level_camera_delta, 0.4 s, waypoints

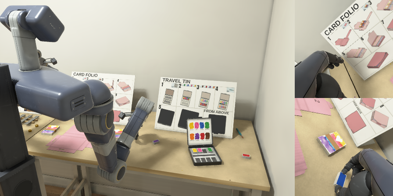R -77 650 1107, 0 100 1, -41 -1 91, 15, tips 15 26 124, 15 67 125, 6 44 66, -10 40 59, -21 40 54. L -526 458 1329, 0 100 -1, -30 -1 -95, 96, tips 15 12 123, 21 -106 124, 4 -106 125, -13 -107 122, -28 -104 102. Base. Camera 695, -1 37 93, 100 2 0

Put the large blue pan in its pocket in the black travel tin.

R570481442504505502485t501510498i502491498m500501497r500501498l500501498 L500500500 B500500500
